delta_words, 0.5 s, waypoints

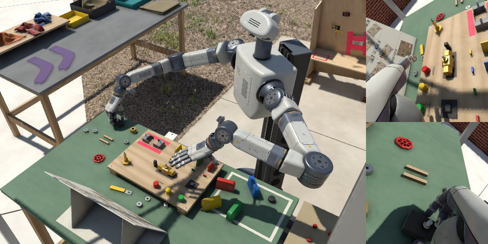R -382 1152 1353, 12 98 -13, -73 0 -69, 26, tips 15 18 124, 15 76 125, 6 43 74, -10 41 66, -21 39 60. L 31 1006 905, 0 100 0, 100 0 -8, 96, tips 17 31 114, 27 -143 97, 4 -154 102, -18 -145 97, -38 -123 85. Base. Camera 2013, -2 65 76, 100 3 0

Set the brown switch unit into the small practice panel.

R down 3 near 1 tipaway 0 close 7t500505500i500496500m500500499r500500500l500500499 L right 0t500501499i500500500l500499500 B500500500
